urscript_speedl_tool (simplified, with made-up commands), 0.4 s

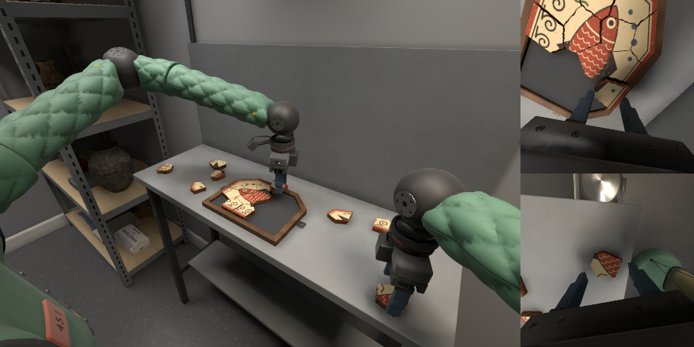R 237 425 288, 0 100 0, -35 0 -94, 73. L 55 416 630, 0 100 0, 28 0 96, 47. Base. Camera 1286, -1 51 86, 100 2 0

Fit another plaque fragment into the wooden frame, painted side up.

right: speedl(in_tool([0.001, 0.001, 0.009, 0.00, 0.00, 0.00]), a=5)
right: rq_move(86)
left: speedl(in_tool([0.002, 0.001, 0.004, 0.00, 0.00, 0.00]), a=5)
left: rq_move(169)
set_base([0.000, 0.000, 0.000])
